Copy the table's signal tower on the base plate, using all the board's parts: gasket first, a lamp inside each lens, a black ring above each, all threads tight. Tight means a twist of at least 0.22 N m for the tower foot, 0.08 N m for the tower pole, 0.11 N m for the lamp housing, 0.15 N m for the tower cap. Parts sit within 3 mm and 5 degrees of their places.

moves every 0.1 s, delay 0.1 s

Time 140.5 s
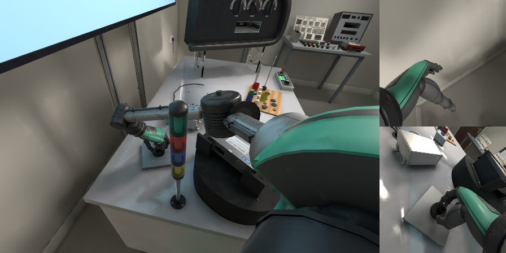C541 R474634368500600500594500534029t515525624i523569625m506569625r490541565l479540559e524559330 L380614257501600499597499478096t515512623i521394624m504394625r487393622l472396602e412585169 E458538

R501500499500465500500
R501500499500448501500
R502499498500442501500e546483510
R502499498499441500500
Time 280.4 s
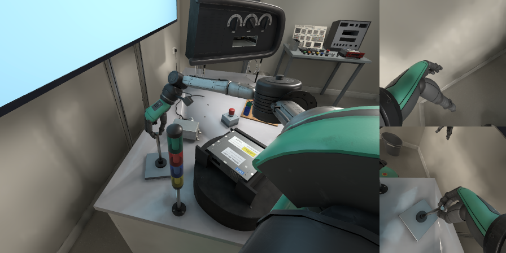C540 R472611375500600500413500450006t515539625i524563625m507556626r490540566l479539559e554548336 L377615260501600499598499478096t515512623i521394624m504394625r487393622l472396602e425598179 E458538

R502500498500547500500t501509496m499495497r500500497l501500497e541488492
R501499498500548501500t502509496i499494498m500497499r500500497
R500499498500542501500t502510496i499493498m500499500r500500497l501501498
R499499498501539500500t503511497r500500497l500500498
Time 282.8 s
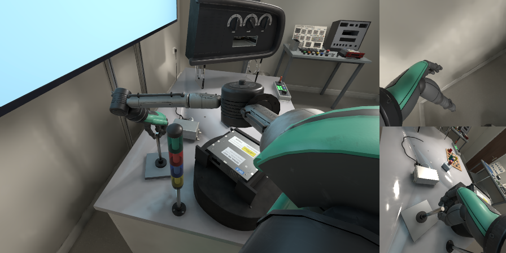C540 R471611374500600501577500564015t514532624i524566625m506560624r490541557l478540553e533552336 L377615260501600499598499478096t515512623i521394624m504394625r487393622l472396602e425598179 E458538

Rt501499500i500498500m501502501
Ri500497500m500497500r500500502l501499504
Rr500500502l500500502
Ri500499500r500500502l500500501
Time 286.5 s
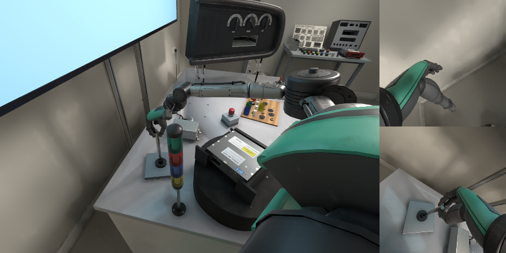C540 R473612374502600500409502541001t514541623i524562625m506550623r490540561l479540555e569542333 L377615260501600499598499478096t515512623i521394624m504394625r487393622l472396602e425598179 E458538

R498499498501543501500r500501497l500501498
R497499498501547500500t503511496m500496498l500501498
R496499499501551500500r500501498l500501498
R496499499501556500500
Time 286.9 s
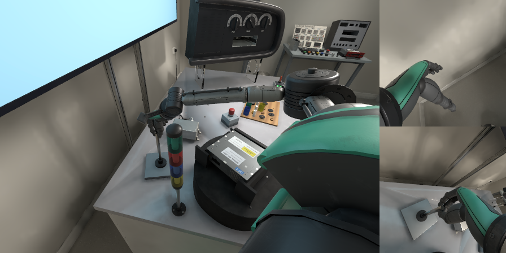C540 R473612374501600499449501586000t514540624i524562625m506549623r490541558l478541552e565544334 L377615260501600499598499478096t515512623i521394624m504394625r487393622l472396602e425598179 E458538

R495499500501560500500t504512496r499501499l500501499
R495499501501561500500
R495499501501561499500m499497499r500501499e443511504
R496499502501561499500r500501499e442510500
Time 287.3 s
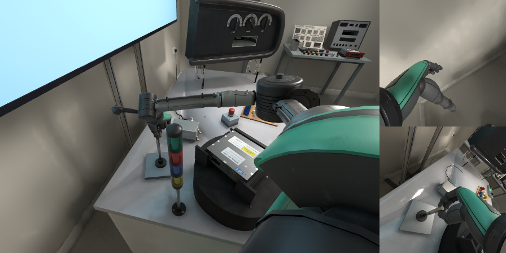C540 R472612373499600499528501596001t514539624i524561625m506549623r490542556l478542551e546550337 L377615260501600499598499478096t515512623i521394624m504394625r487393622l472396602e425598180 E458538

R497499503502552499500t503508497i499497499m500499499r500501500e451508497
R498499502501531499500t501501500i500499500m500500499r500500501
Rt500499500i500501500m500501500
R499499503501502500500t501498500i500502500m501502500r500499500
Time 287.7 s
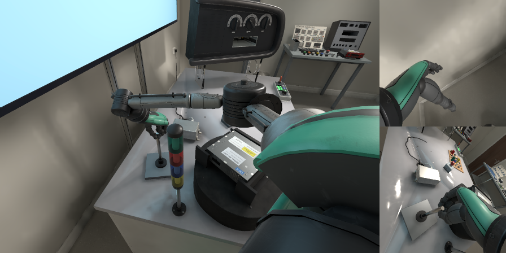C540 R471612373500600499576501565002t514538624i524562625m506549623r490542556l478542551e533552336 L377615260501600499598499478096t515512623i521394624m504394625r487393622l472396602e425598180 E458538

Rt501498500i500502500m501503500
Rt501498500i500503500m501504500
Rt501494500i500504500m501512502r500499502l500499502
R499498502m501516502r500499504l500499503
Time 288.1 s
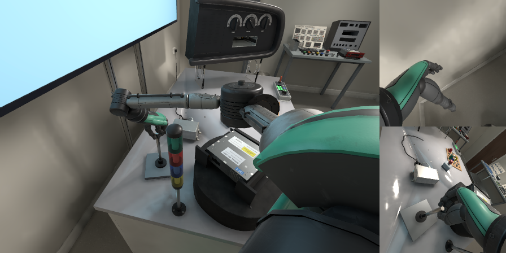C540 R471612373501600499577500564007t514536624i524565625m506550622r490542556l478542551e533552336 L377615260501600499598499478096t515512623i521394624m504394625r487393622l472396602e425598180 E458538

Ri500501500m500517503l501498505
Ri500498500m499511502r500499506l500499503
Ri500497500m499501501l501498503
Ri500497500m500496500r500500504l501499503
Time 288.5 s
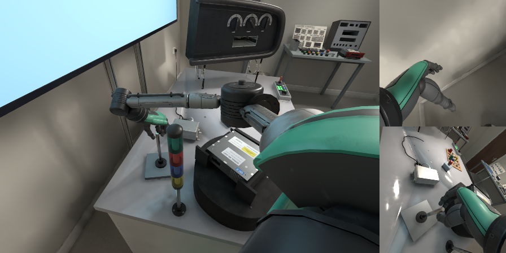C540 R471612374500600500577500564021t515531624i524566625m506568625r490540563l478540556e533552336 L377615260501600499598499478096t515512623i521394624m504394625r487393622l472396602e425598179 E458538

Rr500500502
Rl500500502
Rr500500501
R500500500500491500500
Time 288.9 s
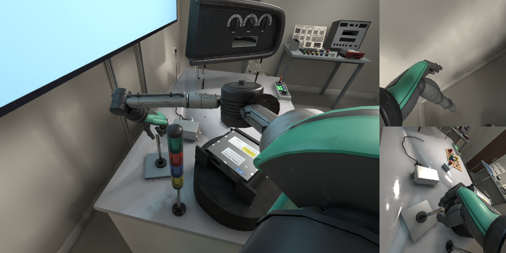C540 R471611374500600500577500564018t515530624i524564625m507564625r490540566l479539559e533552336 L377615260501600499598499478096t515512623i521394624m504394625r487393622l472396602e425598179 E458538

R500500500500470500500
R502500500500450500500
R503499500499441501500
R503499500499439501500e556486497
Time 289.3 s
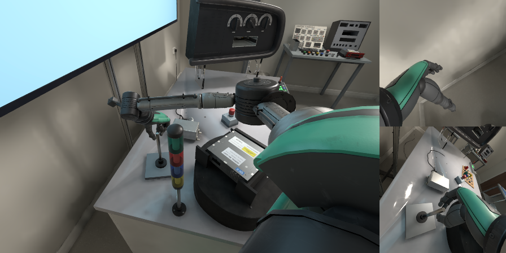C540 R471612374500600500529500596018t515530624i524564625m507564625r490540566l479539559e548549337 L377615260501600499598499478096t515512623i521394624m504394625r487393622l472396602e425598179 E458538

R503500500500439501500
R502500500500440501500
R502499500500444501500
R501499501500448501500e525488493
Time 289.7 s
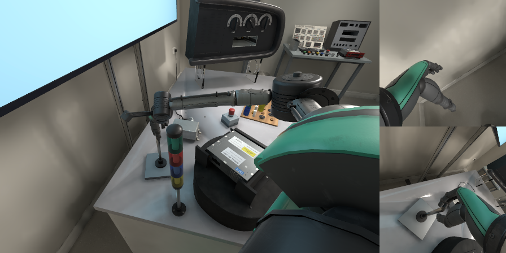C540 R472612374501600500449501586018t515530624i524564625m507564625r490540566l479539559e566545334 L377615260501600499598499478096t515512623i521394624m504394625r487393622l472396602e425598179 E458538

R502499501500453501500
R502499502499458502500
R501499502499461502500
R500499503500461501500
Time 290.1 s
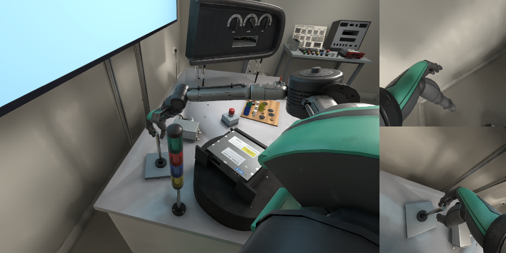C540 R473611374501600500409501541018t515530624i524564625m507564625r490540566l479539559e570542333 L377615260501600499598499478096t515512623i521394624m504394625r487393622l472396602e425598179 E458538

R500499502500461501500
R500500502499461501500i500501500m500499500
R499499502499456501500t500504500i500497500m500495500
R499500502500449500500
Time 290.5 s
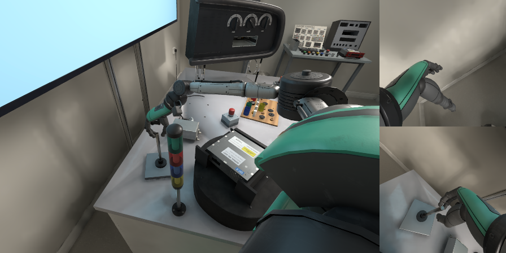C540 R473611375501600500401501486017t515531624i524564625m507562625r490540566l479539559e562546335 L377615260501600499598499478096t515512623i521394624m504394625r487393622l472396602e425598179 E458538

R499500501500457501500t500504500i500501500m500495500
R500500500499477501500t500504500i500502500m500495500
R501499500m500495500
Rt500504500m500495500
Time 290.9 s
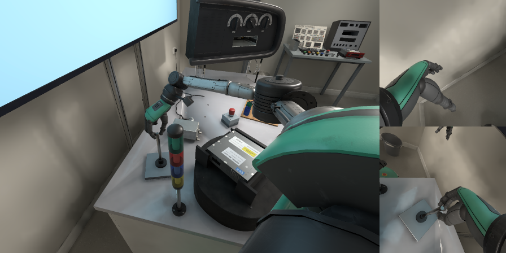C540 R472611375499600500414499449010t515536624i524565625m507557626r490540566l479539559e553549336 L377615260501600499598499478096t515512623i521394624m504394625r487393622l472396602e425598179 E458538

Rt500504500m500494499
Rt500504500
R501501500501514499500t500503499i500498500m499495498
R502501499501536499500t501511496i499494499m499492496r500501498l500500498
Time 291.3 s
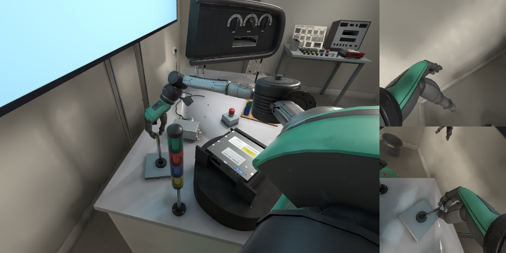C540 R472611375500600500411500454005t515539625i524564625m507553626r490540566l479539559e554548336 L377615260501600499598499478096t515512623i521394624m504394625r487393622l472396602e425598179 E458538

R502500498500548499500t502519491i498490497m499490494r500500497l501500497e542487491
R501499497500547501500t503519491i498490496m499492495r500500497
R499499497501542501500t503518492i498489496m499492496r500500497l501501497
R498499497501540501500r500500497
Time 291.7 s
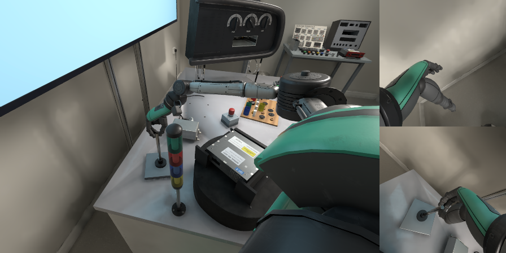C540 R473612375501600500401501516000t514542623i524563625m506549623r490540563l479539556e567544333 L377615260501600499598499478096t515512623i521394624m504394625r487393622l472396602e425598179 E458538

R498499498500539500500r500500497l500500498
R498499498500539500500r500500497l500500498
R497499498501541500500l500500498
R497499498501545500500r500501497l500501498
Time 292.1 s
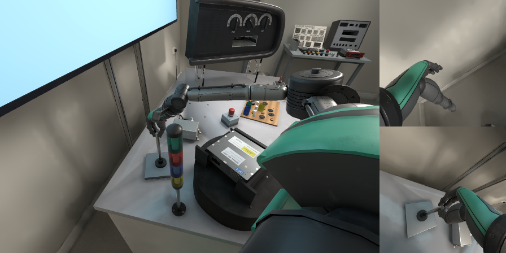C540 R473612374501600499424501565000t514542623i523563625m506549623r490540559l479540553e569543333 L377615260501600499598499478096t515512623i521394624m504394625r487393622l472396602e425598179 E458538

R496499499501549500500
R495499500501554500500l500501499
R495498500502558500500t504519492r499501499l500501499e458510510
R495498501502560500500e450510509
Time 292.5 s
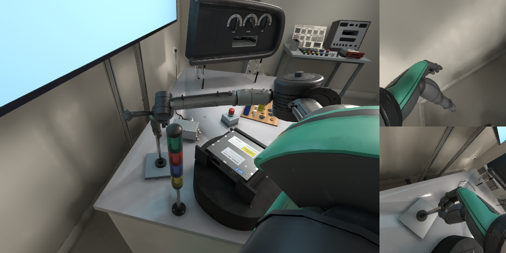C540 R472612373500600499488501599000t514541623i523562625m506548623r490541557l478541551e558547336 L377615260501600499598499478096t515512623i521394624m504394625r487393622l472396602e425598180 E458538

R495499502501559499500i499491497r499501499e446510506
R496498502501550499500r500502499e451508503
R497498502501540499500
R497498503501534500500
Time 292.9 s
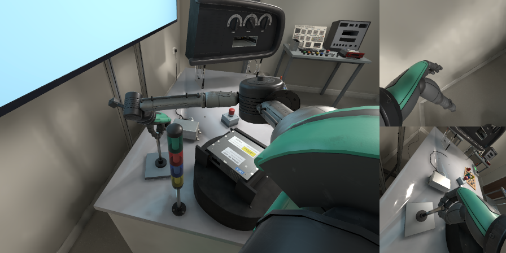C540 R472611373500600499555501584000t514541623i524562624m506548623r490543556l478541551e541550337 L377615260501600499598499478096t515512623i521394624m504394625r487393622l472396602e425598180 E458538

R498499503501531500500t503515494i499493498m499495497
R498499503501520500500t501505498i499498499m500498499
R499499503501509499500t500499500i500501500m500501500r500499500
Rt501499500i500502500
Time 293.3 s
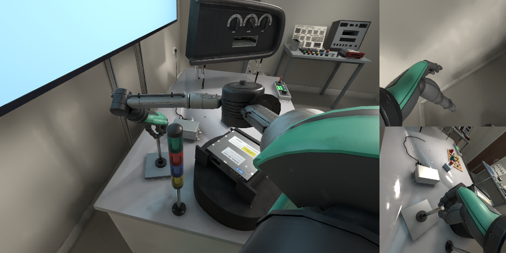C540 R471612373500600500576500564001t513539623i524562624m506548623r490543556l478541551e533552336 L377615260501600499598499478096t515512623i521394624m504394625r487393622l472396602e425598180 E458538

Rt501499500i500502500m500503500
Rt501499500i500503500m500504500
Rt501495500i500505500m501509501r500500501l500499501
Rt501493500m501516502r500499502l501498503
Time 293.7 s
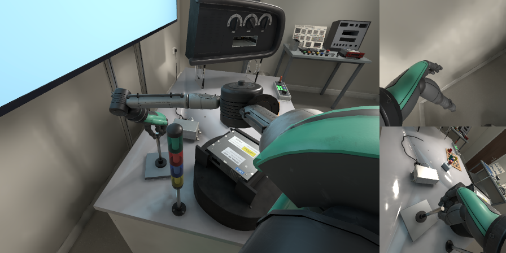C540 R471612373501600500577500564007t514536624i524566624m506550622r490542556l478541551e533552336 L377615260501600499598499478096t515512623i521394624m504394625r487393622l472396602e425598180 E458538

Rt501494500i500501501m501518503r500498506l501498505
Ri500498501m501515503r500499504
R499499500i500497501m500502501
Rt500500501i500496500m500497500r500500502l500500502
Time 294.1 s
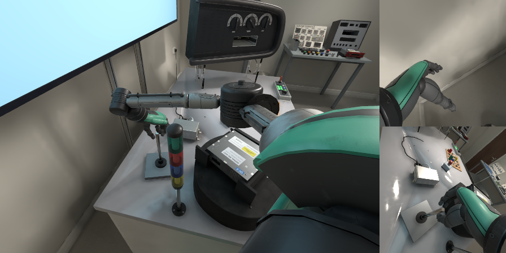C540 R471611374501600500577500564022t515530624i524566626m507568626r490541561l479539556e533552336 L377615260501600499598499478096t515512623i521394624m504394625r487393622l472396602e425598179 E458538

Rm499495500
Rr500500502l500500502
Rr500500502l500500502
Rt500497500i500502500m500502500r500500502
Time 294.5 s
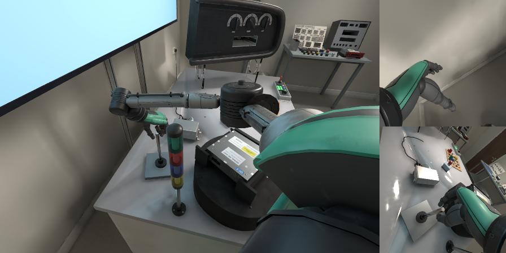C540 R471611374500600500577500564018t515530625i524564625m506564626r490541564l478539559e533552336 L377615260501600499598499478096t515512623i521394624m504394625r487393622l472396602e425598179 E458538

Rt500496500i500504500m500504500r500500502
hold
R500499500
hold
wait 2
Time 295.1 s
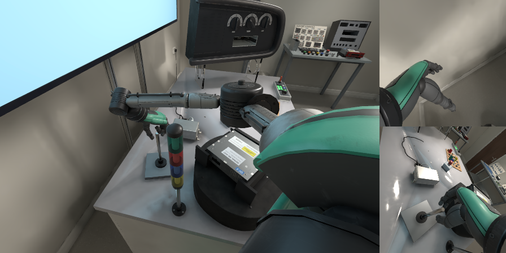C540 R471611374500600500577500564026t514526625i524567625m506567626r490541566l478539559e533552336 L377615260501600499598499478096t515512623i521394624m504394625r487393622l472396602e425598179 E458538

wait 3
R501499499
R507497492
R513494486
R514492486500500501500
R514491491t501499500i500501500m500501500
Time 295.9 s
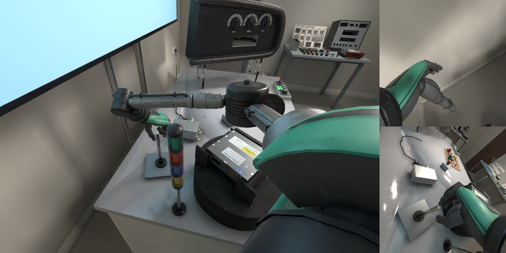C540 R475609370500600501577500564026t514526625i524568625m506567626r490541566l478539559e538552337 L377615260501600499598499478096t515512623i521394624m504394625r487393622l472396602e425598179 E458538

R521488500501499501500t501493500i500507500m500507500
R532485508502499502500t500491500i500509500m500509500
R544484517503499502500e545484499
R552487523502499502500
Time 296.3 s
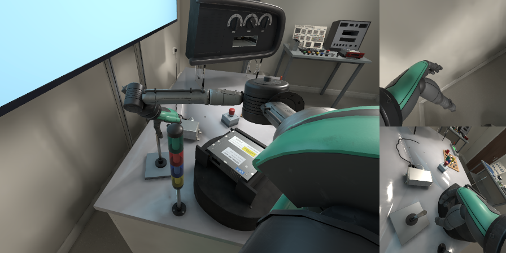C540 R487604372497600503576500565042t515518625i524576625m506576626r490541566l478539559e552548337 L377615260501600499598499478096t515512623i521394624m504394625r487393622l472396602e425598179 E458538

R555488528502499502500
R555491530
R553492531501499501500
R553493532502499501500
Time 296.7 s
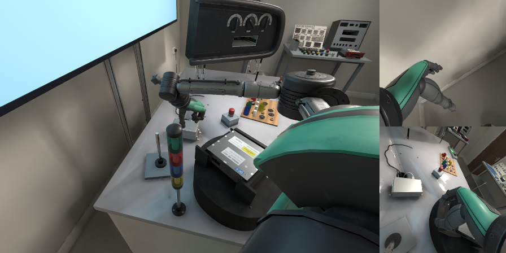C540 R509600384495600505575500566044t515517625i524577625m506577626r490541566l478539559e570543332 L377615260501600499598499478096t515512623i521394624m504394625r487393622l472396602e425598179 E458538

R552493532
R549494530502500501500
R539496523501500501500
R527497516
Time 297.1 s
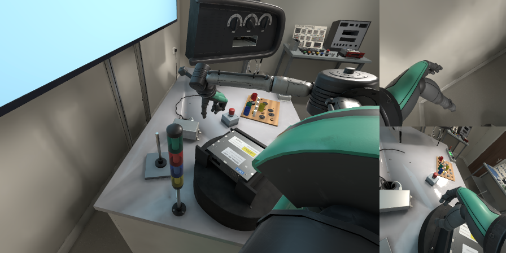C540 R528598396493600507574500567044t515517625i524577625m506577626r490541566l478539559e582540327 L377615260501600499598499478096t515512623i521394624m504394625r487393622l472396602e425598179 E458538

R513498509
hold
hold
hold
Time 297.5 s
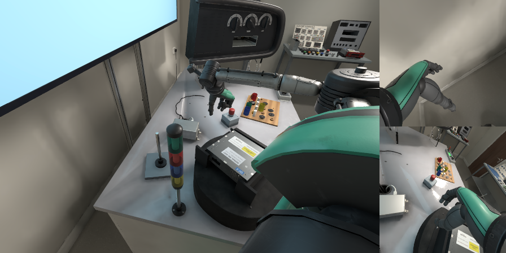C540 R531597398493600507574500567044t515517625i524577625m506577626r490541566l478539559e583539326 L377615260501600499598499478096t515512623i521394624m504394625r487393622l472396602e425598179 E458538

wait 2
Re500505499
hold
Re501509498
R500500500
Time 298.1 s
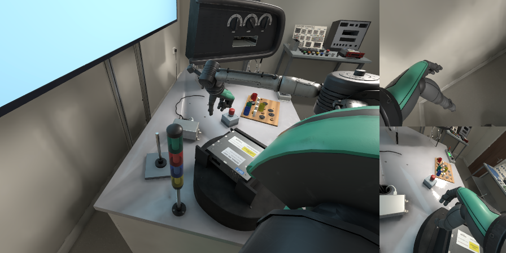C540 R531597398493599507575500567044t515517625i524577625m506577626r490541566l478539559e583541326 L377615260501600499598499478096t515512623i521394624m504394625r487393622l472396602e425598179 E458538

R500501499500500500500e501511498
Re499512499
Re500513498
Re499513498
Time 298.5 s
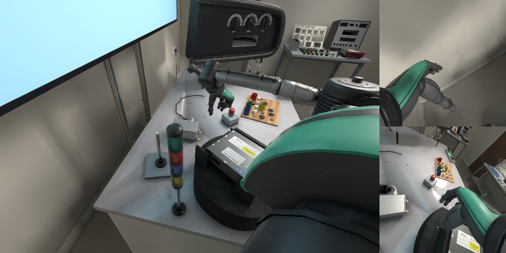C540 R531597398493599507574500567044t515517625i524577625m506577626r490541566l478539559e583545325 L377615260501600499598499478096t515512623i521394624m504394625r487393622l472396602e425598179 E458538

R500501500e499516497
Re497520497
Re497522496
Re495525495
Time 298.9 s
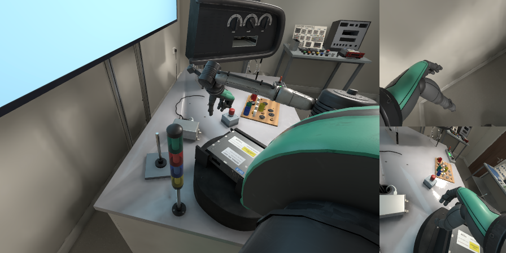C540 R531597399493599508574500567044t515517625i524577625m506577626r490541566l478539559e582553324 L377615260501600499598499478096t515512623i521394624m504394625r487393622l472396602e425598179 E458538

Re493528494
Re490531493
Re488532493
R500500500e490522495
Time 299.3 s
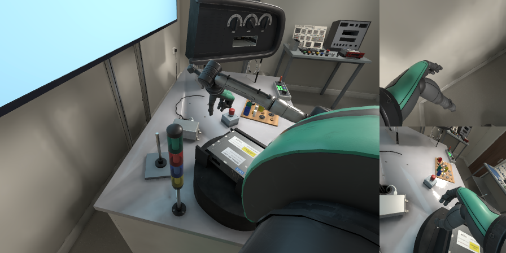C540 R531597398493599507574500567044t515517625i524577625m506577626r490541566l478539559e579565321 L377615260501600499598499478096t515512623i521394624m504394625r487393622l472396602e425598179 E458538

Re495510497
hold
hold
hold
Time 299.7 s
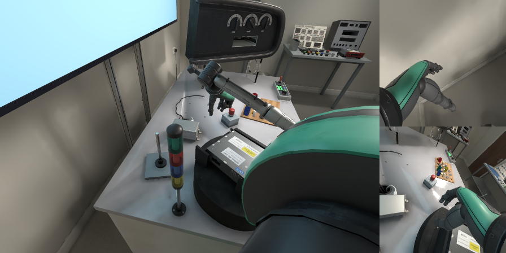C540 R531598399493599508574500567044t515517625i524577625m506577626r490541566l478539559e577568320 L377615260501600499598499478096t515512623i521394624m504394625r487393622l472396602e425598179 E458538

R515498494501501501500
R531495489
R544494483502501502500e535499472
R550493480502502502500e530512464
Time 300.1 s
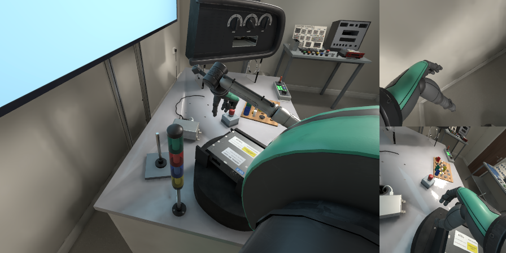C540 R539597396492599509575500566044t515517625i524577625m506577626r490541566l478539559e587566314 L377615260501600499598499478096t515512623i521394624m504394625r487393622l472396602e425598179 E458538

R556495478502503502500
R560495477502503502500
R563497475503503501500
R564498473503503501500e512520447
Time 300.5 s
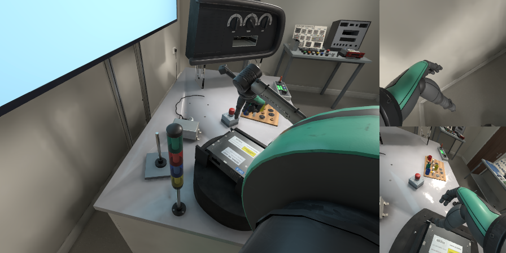C540 R562594387488598513577501564044t515517625i524577625m506577626r490541566l478539559e596575295 L377615260501600499598499478096t515512623i521394624m504394625r487393622l472396602e425598179 E458538

R564500473503503501500e509516448
R563502473502503502500e505513450
R561504473502503502500e501512453
R559504474503503502500e499509457
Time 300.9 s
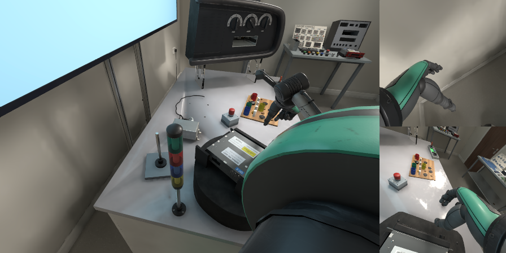C540 R587595377486598517579500561044t515517625i524577625m506577626r490541566l478539559e598581275 L377615260501600499598499478096t515512623i521394624m504394625r487393622l472396602e425598179 E458538

R549505477
R537504483502502501500
R521503490
R509502496
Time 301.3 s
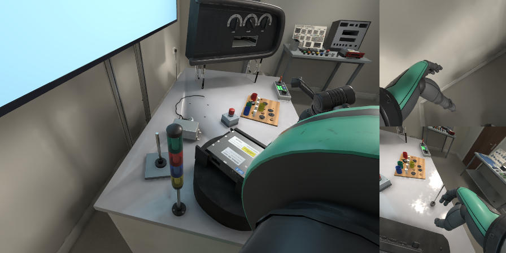C540 R606596369484596521581500559044t515517625i524577625m506577626r490541566l478539559e597583264 L377615260501600499598499478096t515512623i521394624m504394625r487393622l472396602e425598179 E458538

hold
hold
R505510504
R513523507500501500500
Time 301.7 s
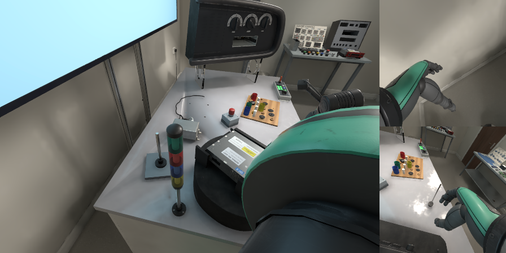C540 R607598369485597521581500559044t515517625i524577625m506577626r490541566l478539559e597584264 L377615260501600499598499478096t515512623i521394624m504394625r487393622l472396602e425598179 E458538

R522536509501502500500
R528544510501503500500e496505498
R531548510502502501500e496504501
R532549510502501501500e496505505
